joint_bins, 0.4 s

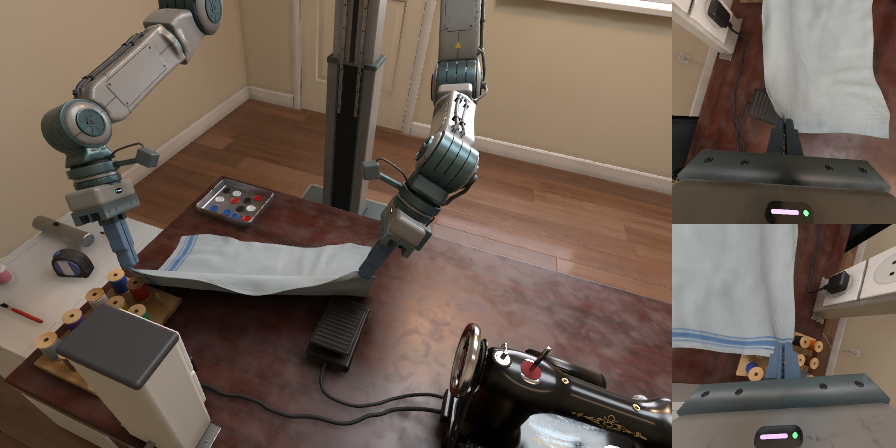R joints 50 -6 29 23 -58 58, 819 -70 125, 34 42 -84, 80 35 49, 2. L joints 23 13 75 35 -76 94, 687 290 125, 39 -35 -85, -92 -21 -33, 2. Torso joints 884. Camera 1097 365 597, -70 -23 -68, -36 93 5

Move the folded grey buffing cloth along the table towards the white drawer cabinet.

132 131 129 125 77 96 0 120 127 142 128 106 96 0 128
